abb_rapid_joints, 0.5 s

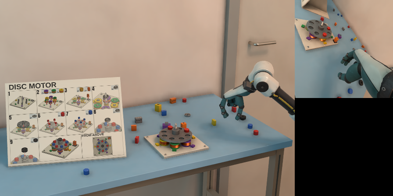R joints 19 19 116 4 -96 24, 494 -346 90, 2 -2 -100, 93 -37 2, 32, tips 15 23 125, 23 70 126, 6 70 125, -10 40 66, -22 39 59. Torso joints 301. Base. Camera 484 1335 781, 19 -92 -35, -98 -20 -1
MoveAbsJ [19.4,19.3,115.9,4.3,-95.8,24.4], vmax, fine, tool0;
g_MoveTo 31.8;
Set_thumb [14.9,23.5,124.8];
Set_index [23.5,70.1,125.8];
Set_middle [6.5,70.5,125.4];
Set_ring [-9.7,40.4,65.7];
Set_little [-21.6,39.3,59.4];
Set_torso [301.3];
Set_base [0.0,0.0,0.0];

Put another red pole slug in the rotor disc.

MoveAbsJ [-4.9,47.4,132.2,19.8,-87.1,51.9], vmax, fine, tool0;
g_MoveTo 31.5;
Set_thumb [15.1,23.3,124.8];
Set_middle [6.4,70.0,125.3];
Set_ring [-9.7,40.4,65.8];
Set_little [-21.5,39.3,59.5];
Set_base [-0.2,0.1,0.0];
